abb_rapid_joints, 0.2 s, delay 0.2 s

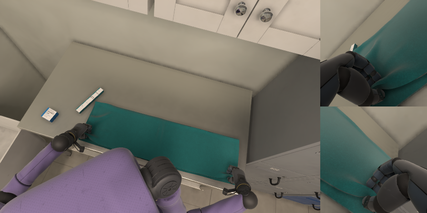R joints -32 -3 106 103 68 -82 -51, -110 -605 23, 4 -4 -100, 72 -69 6, 16, tips 17 23 106, 26 55 106, 7 55 106. L joints 46 14 -70 98 28 -64 27, 437 -47 22, 4 -3 -100, -69 72 -5, 14, tips 17 -24 106, 26 -53 107, 7 -53 107. Torso joints 431. Camera 20 -188 1034, 34 -26 -91, -48 -87 7
T_ROB_R: MoveAbsJ [-32.3,-3.4,105.9,103.0,68.2,-81.6,-50.9], vmax, fine, tool0;
T_ROB_R: g_MoveTo 16.5;
T_ROB_R: Set_thumb [17.3,22.7,105.6];
T_ROB_R: Set_index [26.3,54.8,106.3];
T_ROB_R: Set_middle [7.2,54.8,106.3];
T_ROB_L: MoveAbsJ [46.4,14.5,-69.6,97.7,28.0,-63.6,27.3], vmax, fine, tool0;
T_ROB_L: g_MoveTo 13.9;
T_ROB_L: Set_thumb [17.3,-23.6,105.9];
T_ROB_L: Set_index [26.3,-53.1,106.7];
T_ROB_L: Set_middle [7.2,-53.1,106.7];
Set_torso [431.3];

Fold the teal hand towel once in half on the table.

T_ROB_R: MoveAbsJ [-29.2,-1.8,108.4,103.0,65.5,-84.7,-51.4], vmax, fine, tool0;
T_ROB_R: g_MoveTo 2.2;
T_ROB_R: Set_thumb [16.8,29.7,105.7];
T_ROB_R: Set_index [26.3,46.6,106.4];
T_ROB_R: Set_middle [7.2,46.6,106.4];
T_ROB_L: MoveAbsJ [47.0,13.4,-69.5,96.2,28.3,-63.4,27.0], vmax, fine, tool0;
T_ROB_L: g_MoveTo 0.6;
T_ROB_L: Set_thumb [16.7,-32.4,106.0];
T_ROB_L: Set_index [26.3,-44.2,106.8];
T_ROB_L: Set_middle [7.2,-44.2,106.8];
Set_torso [430.3];
